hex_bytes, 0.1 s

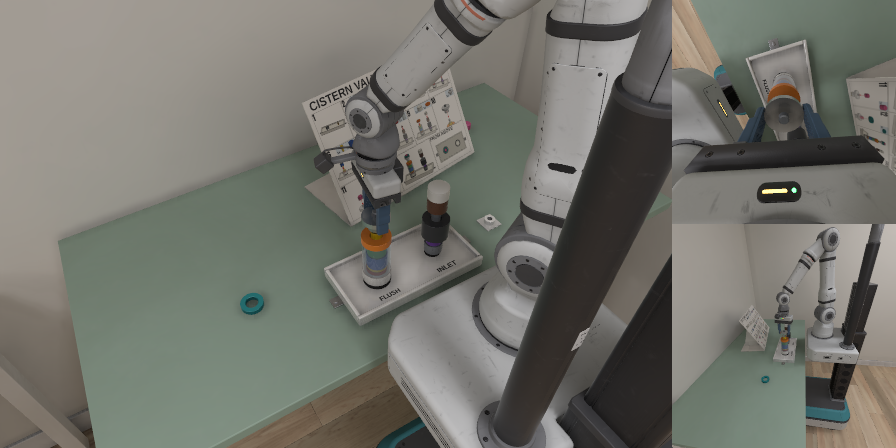R 30 633 653, 0 100 0, -31 0 95, 53. Base. Camera 1627, -5 70 71, 100 7 0

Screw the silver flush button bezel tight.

8067FF7FB7FF800A999CA800800800
